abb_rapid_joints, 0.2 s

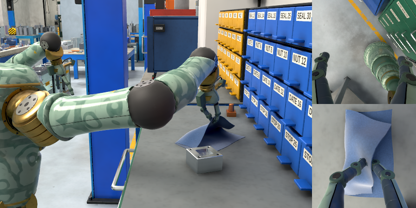R joints -46 109 64 98 -80 78 -68, 434 -320 60, 37 9 -92, 7 -99 -7, 0, tips 0 -1 96, 0 3 99. L joints 87 67 -46 134 -80 115 -25, 299 221 73, 25 5 -97, 1 -100 -5, 83, tips 0 50 96, 0 -49 97. Torso joints 369. Camera -250 -854 324, 65 72 -25, 74 -67 0
T_ROB_R: MoveAbsJ [-45.7,109.2,63.6,97.6,-80.4,77.6,-68.2], vmax, fine, tool0;
T_ROB_R: g_MoveTo 0.0;
T_ROB_R: Set_thumb [0.0,-1.2,95.8];
T_ROB_R: Set_index [0.0,3.0,98.5];
T_ROB_L: MoveAbsJ [87.3,67.3,-46.0,134.3,-80.5,115.2,-25.0], vmax, fine, tool0;
T_ROB_L: g_MoveTo 83.2;
T_ROB_L: Set_thumb [0.0,49.7,96.4];
T_ROB_L: Set_index [0.0,-49.3,96.7];
Set_torso [369.5];

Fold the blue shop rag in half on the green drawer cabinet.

T_ROB_R: MoveAbsJ [-48.0,107.6,63.5,92.9,-75.4,74.8,-73.5], vmax, fine, tool0;
T_ROB_R: Set_thumb [0.0,26.7,69.8];
T_ROB_R: Set_index [0.0,-36.3,50.0];
